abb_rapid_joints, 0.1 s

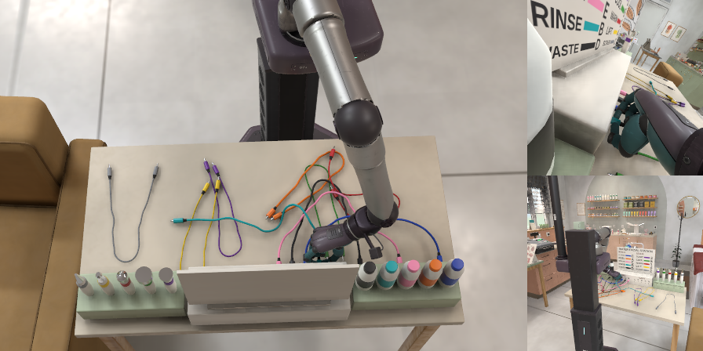R joints -3 91 13 76 92 -66 6, 535 -73 832, 26 -28 -93, -18 -95 24, 1, tips 16 35 106, 18 57 109, 7 45 62, -10 43 56, -22 42 51. Torso joints 914. Base. Camera 1097 -319 2581, -44 8 -90, 22 98 -1
MoveAbsJ [-2.5,90.6,12.8,76.1,92.1,-65.8,6.0], vmax, fine, tool0;
g_MoveTo 0.9;
Set_thumb [16.4,35.1,106.4];
Set_index [18.3,56.8,108.9];
Set_middle [6.8,45.1,62.4];
Set_ring [-10.4,43.1,55.7];
Set_little [-22.0,41.7,50.9];
Set_torso [914.0];
Set_base [0.0,0.0,0.0];

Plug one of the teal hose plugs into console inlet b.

MoveAbsJ [-2.5,90.6,12.7,76.0,92.1,-65.8,5.9], vmax, fine, tool0;
g_MoveTo 2.2;
Set_thumb [16.4,32.9,106.4];
Set_index [18.0,58.8,108.9];
Set_middle [6.8,45.1,62.3];
Set_ring [-10.2,42.6,55.9];
Set_little [-21.4,41.0,51.1];
Set_base [-0.1,0.0,0.0];
